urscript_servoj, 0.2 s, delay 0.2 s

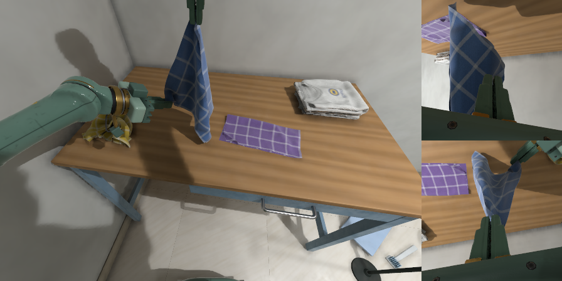R joints 134 -2 -96 52 146 -113 95, 584 29 1184, 28 6 -96, 4 100 7, 2. L joints 67 53 -58 111 83 -45 4, 587 129 967, 56 -68 -48, 81 57 14, 2. Torso joints 255. Base. Head 0 50. Camera 179 1 1285, 64 0 -77, 0 -100 0
servoj([2.3400, -0.0379, -1.6709, 0.9157, 2.5450, -1.9683, 1.6591]) # right
rq_move(251) # right
servoj([1.1617, 0.9185, -1.0116, 1.9440, 1.4417, -0.7865, 0.0708]) # left
rq_move(251) # left
set_torso([0.255])
set_base([0.000, 0.000, 0.0000])
set_head([-0.0013, 0.8738])

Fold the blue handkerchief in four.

servoj([2.3207, 0.0017, -1.6057, 0.9940, 2.5447, -2.0324, 1.4600]) # right
rq_move(255) # right
servoj([1.3369, 0.9784, -1.0443, 1.9053, 1.7467, -1.0714, -0.0699]) # left
rq_move(255) # left
